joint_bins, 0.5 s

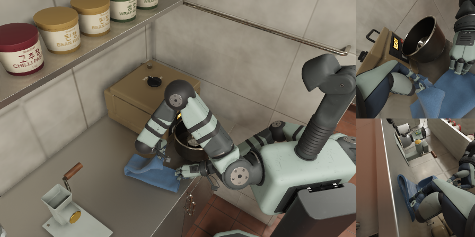R joints 64 -16 62 83 -10 28 -122, 284 335 14, 28 49 -83, -6 87 49, 0, tips 18 37 68, 14 40 105, 5 37 63, -8 34 56. L joints 147 27 -60 124 -56 -13 -80, 335 406 132, 0 0 -100, -84 54 0, 0, tips 14 -29 105, 16 -45 106, 5 -38 53, -8 -36 47. Torso joints 772. Camera -389 519 1086, 69 -17 -71, -19 -98 5

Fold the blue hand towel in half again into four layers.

128 128 128 128 128 128 128 0 128 128 128 128 128 128 128 128 128 128 128 128 131 120 124 152 128 136 114 0 128 128 128 128 128 128 128 128 128 128 128 128 128
